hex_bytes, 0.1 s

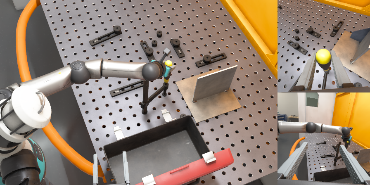R -87 1127 467, -9 7 99, 100 -1 9, 80. L 134 1320 969, 37 68 63, 85 1 -52, 33. Camera 2441, 0 85 53, 100 0 0

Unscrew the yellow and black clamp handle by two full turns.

8008007FF8008008000008007FC8008198017EC5FD
